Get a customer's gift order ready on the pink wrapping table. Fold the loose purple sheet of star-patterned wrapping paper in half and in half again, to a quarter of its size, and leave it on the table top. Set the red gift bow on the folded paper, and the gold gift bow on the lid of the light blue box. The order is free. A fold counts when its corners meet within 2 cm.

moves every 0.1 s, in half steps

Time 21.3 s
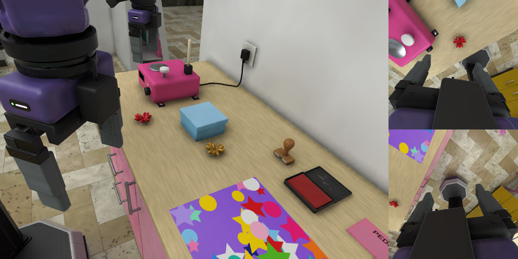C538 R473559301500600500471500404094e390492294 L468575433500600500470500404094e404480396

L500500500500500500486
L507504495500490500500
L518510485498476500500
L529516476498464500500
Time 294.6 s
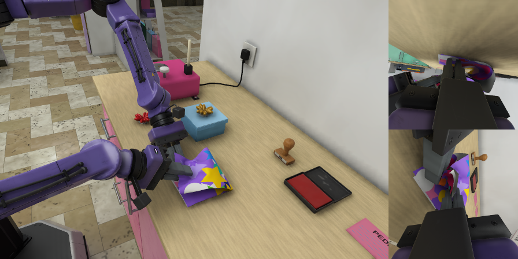C538 R505620357582547533544412516006e398579285 L500628366541564435584500554007e438539452

R506486499498498502500 L498506498507510495500
R512472498497496505500 L495506497512518488500
R518460498495494507500 L495506495518528483500
R520458497495492507500 L495506493518530483500
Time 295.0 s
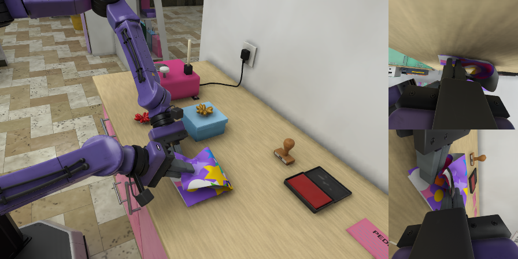C538 R506616357581549533545413518006e400575284 L500628366540565435588493547007e438539452

R520458497497492506500 L495506493518532483500
R518458498497492506500 L495506495518530483511
R514470498499494506500 L500504498514524488500
L504506499511514494516
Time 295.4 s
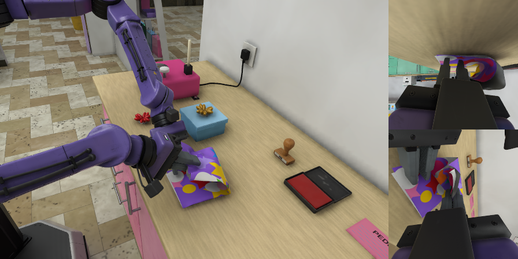C538 R509610357577552536547415522006e403568284 L500628365536567435593481532017e437541453

L508506503
L511508505504502501510
L515506506504500501500
L515508506504500501510
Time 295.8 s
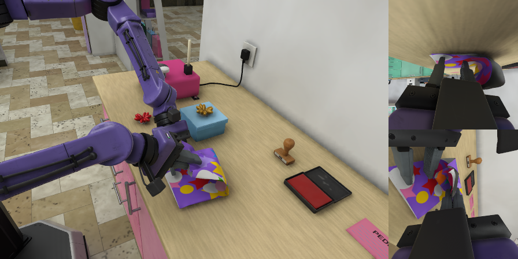C538 R509609357577553536548415522006e403568284 L501627365534569436594480529036e437542453

L517506506504500501500
L515508504504500501510
L517506506
L515506506504500499510
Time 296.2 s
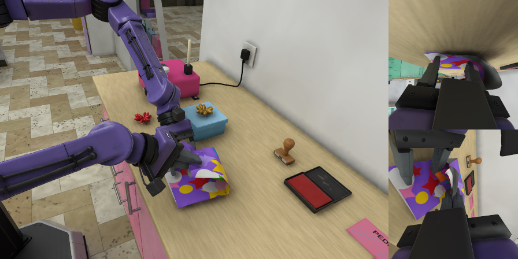C538 R509609357577553536548415522006e403568284 L503627366533570437594481529056e438543452

L517506506
L515506506502502500509
L517506506
L515506508502500500510
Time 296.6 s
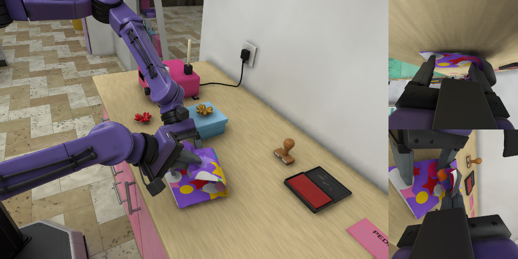C538 R509609357577553536548415522006e403568284 L505626366533570437594482528075e438544452

L517506508
R500504500 L517506508504500497509
R496514503500498498500 L517506506
R490526503501498496500 L515506506
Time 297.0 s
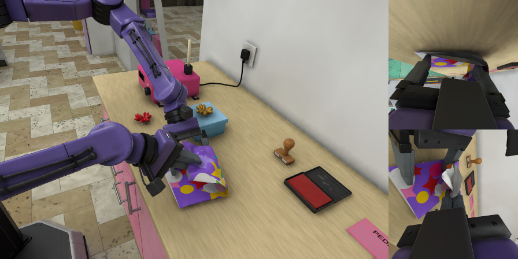C538 R509609357577553536548415522006e403568284 L508626367533570437594481528092e438545452

R487536506503496494500 L513506504
R485542506503498494500
R486542504503498494500
R488542504503500494500 L505506503
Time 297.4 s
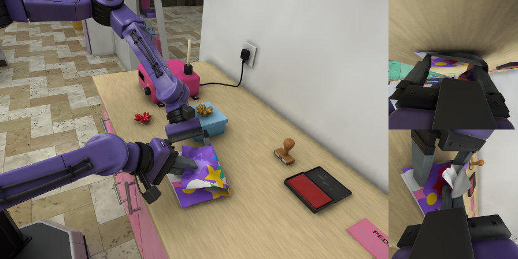C538 R507615358578549538545413521006e401573284 L509626367533571437594481528092e438545451

R492532501503500494500
hold
hold
hold
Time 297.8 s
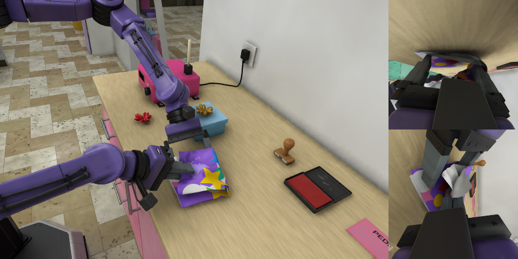C538 R506619358580546539542411520006e399577284 L509626367533571437594481528092e438545451

hold
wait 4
R502504498500504502500 L503508504502498498491
R503506495500508502500 L501510504502498498490
R503510494499512504500 L496510503502500498490
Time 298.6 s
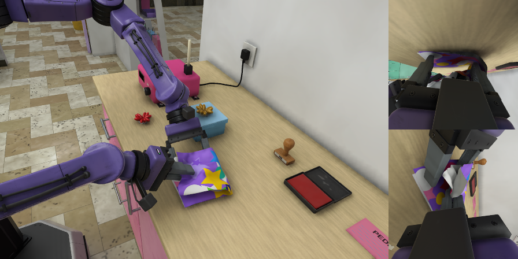C538 R506619358580547537543412519006e399578285 L509626368533571437594481529075e438545452

R501512496499512504500 L494510501
R499510496499510504500
L496510499502500500503
L496510501
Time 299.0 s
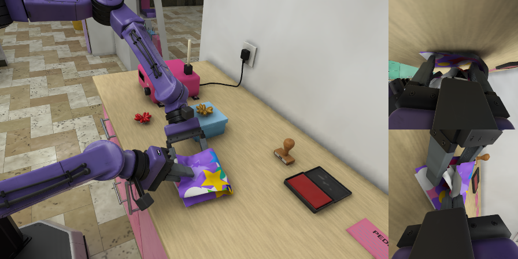C538 R506621357581549532546413517006e398579286 L509626368534570437594481529076e438545452

hold
hold
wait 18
R500510500505504505500
R500518500512508511500
